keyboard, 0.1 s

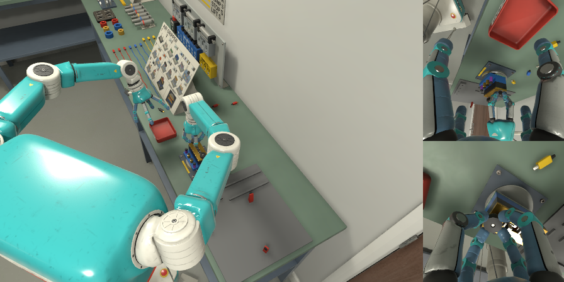R -45 946 776, 0 100 0, 22 0 -97, 23, tips 0 -18 124, 18 0 124, 0 18 123, -18 0 124. L -228 889 868, 37 90 -25, -14 32 94, 126, tips 0 73 123, 73 0 123, 0 -73 123, -73 0 123. Base. Camera 1057, 2 77 63, 100 -3 0

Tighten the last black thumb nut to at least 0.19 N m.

R> a1 f1 w1 x16 thumb 0 5 -4 index -7 0 -7 middle 0 -5 -6 ring 5 0 -6
